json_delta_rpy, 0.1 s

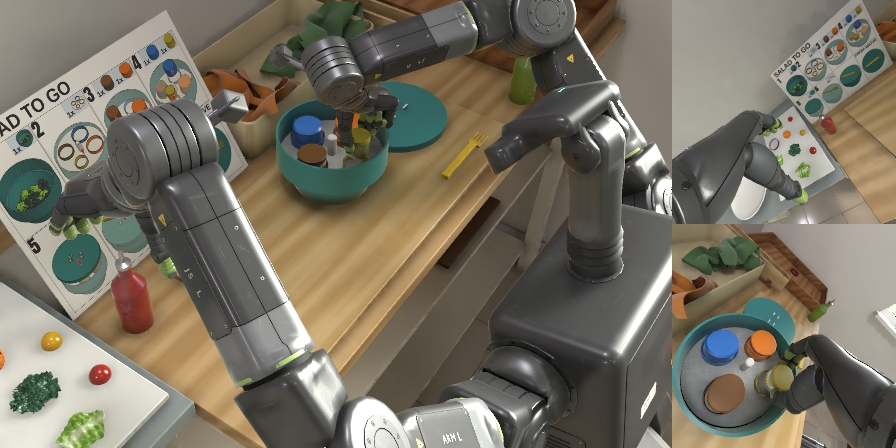R 515 -95 135, 0 0 -100, 7 -100 0, 32, tips 15 22 124, 23 69 126, 6 69 125, -10 42 56, -22 42 51. L 471 399 333, 0 0 -100, -100 0 0, 96, tips 15 12 123, 21 -106 124, 4 -106 125, -13 -107 122, -28 -104 102. Base. Camera -46 742 962, 41 -57 -71, -80 -60 2

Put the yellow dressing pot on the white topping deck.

{"right": {"position": {"x": -0.1, "y": 0.0, "z": -3.0}, "grip": 0.18}, "left": {"position": {"x": -0.3, "y": -0.4, "z": 0.3}}}
